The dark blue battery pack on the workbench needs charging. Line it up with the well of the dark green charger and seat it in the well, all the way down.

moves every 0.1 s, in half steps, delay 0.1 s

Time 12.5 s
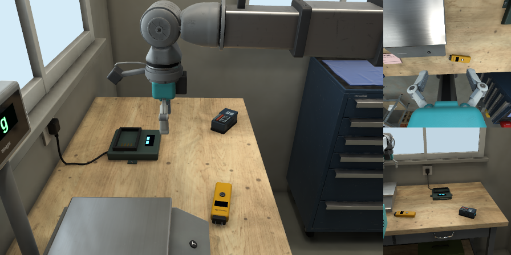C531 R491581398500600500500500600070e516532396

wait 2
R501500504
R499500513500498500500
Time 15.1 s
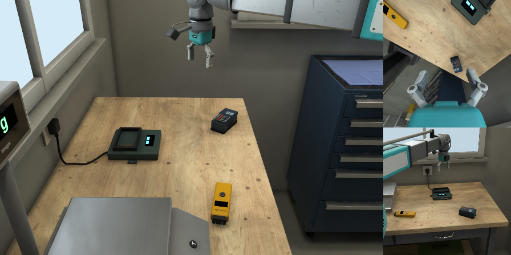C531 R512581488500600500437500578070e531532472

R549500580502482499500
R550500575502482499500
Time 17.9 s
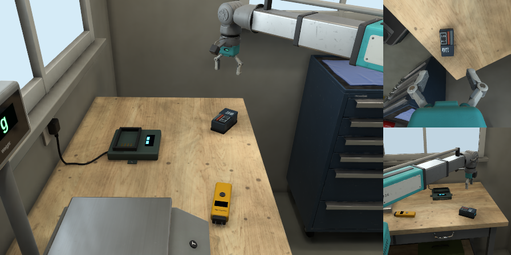C531 R536603523500600500417500556070e553553505

R500556500e502544499
R500556500e502544499
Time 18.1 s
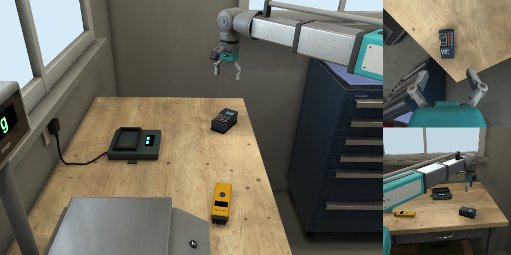C531 R536608523500600500417500556070e553558505

R500558500e500544497
R500558500e500544497
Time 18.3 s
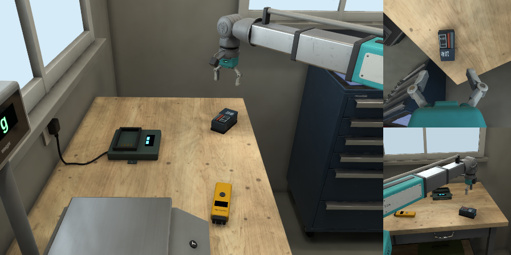C531 R536613523500600500417500556070e553563505

R500558500e502544499
R500556500e502544499
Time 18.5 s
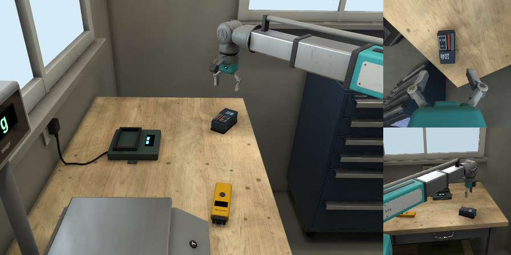C531 R536618523500600500417500556070e553568505

R500558500e502544499
R500556500e502544499
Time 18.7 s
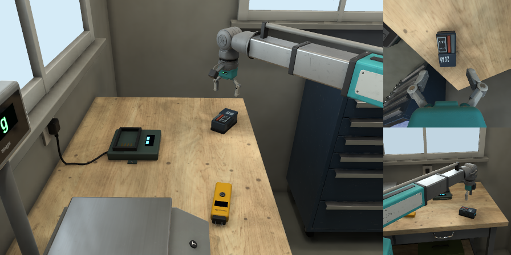C531 R536623523500600500417500556070e553573505

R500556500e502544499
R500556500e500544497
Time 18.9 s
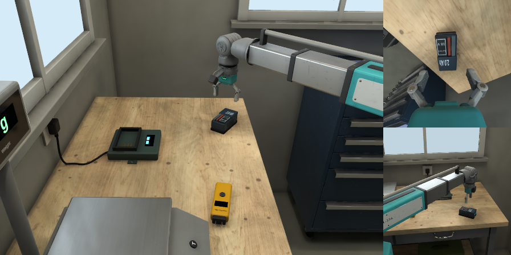C531 R536628523500600500417500556070e553578505

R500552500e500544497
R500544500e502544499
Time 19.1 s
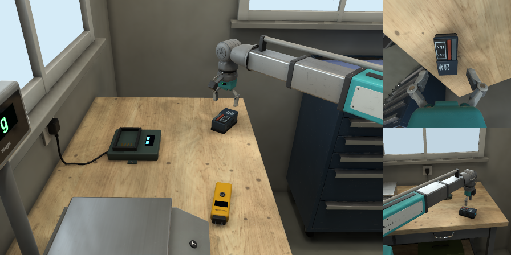C531 R536634523500600500417500556070e553585505

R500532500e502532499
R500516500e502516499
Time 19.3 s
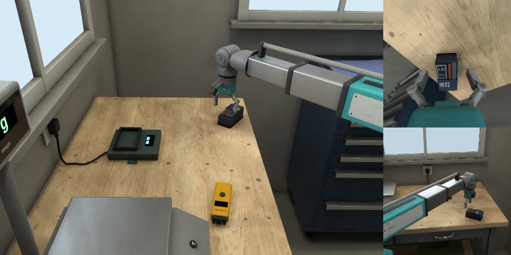C531 R536637523500600500417500556070e553588505

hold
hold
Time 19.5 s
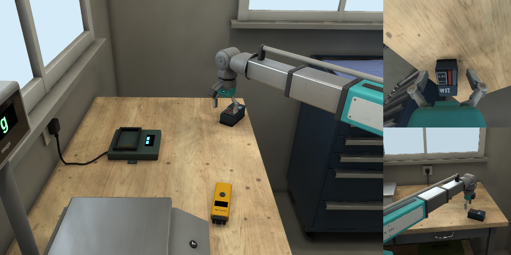C531 R536639523500600500417500556070e553590505

hold
hold
R505500506
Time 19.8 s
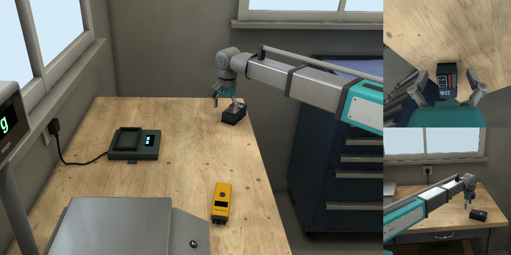C531 R536638523500600500417500556070e553590505

R518500524
R533500548
